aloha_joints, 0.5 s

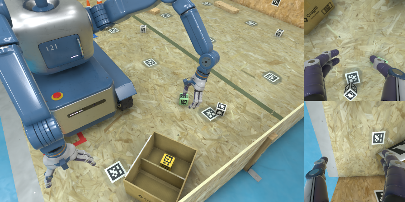R joints 135 -11 93 12 -41 -91, 558 -161 230, 0 0 -100, 0 100 0, 126, tips 0 -75 146, 12 74 147, -12 74 147. L joints 131 45 83 -23 -52 -35, 491 444 176, -7 -25 -97, -96 29 0, 74, tips 0 46 145, 12 -45 146, -12 -45 147. Torso joints 19. Camera 946 -107 881, -56 40 -72, 57 82 1
[2.284, 0.791, 1.456, -0.400, -0.903, -0.615, 0.59, 0.000, 0.046, 0.145, 0.012, -0.045, 0.146, -0.012, -0.045, 0.147, 2.349, -0.194, 1.623, 0.204, -0.708, -1.582, 1.00, 0.000, -0.075, 0.146, 0.012, 0.074, 0.147, -0.012, 0.074, 0.147, 0.019]

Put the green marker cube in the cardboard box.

[2.209, 0.932, 1.321, -0.457, -1.045, -0.968, 0.59, 0.000, 0.047, 0.145, 0.012, -0.046, 0.146, -0.012, -0.045, 0.147, 2.349, -0.194, 1.623, 0.203, -0.708, -1.581, 1.00, 0.000, -0.075, 0.146, 0.012, 0.074, 0.147, -0.012, 0.074, 0.147, 0.019]
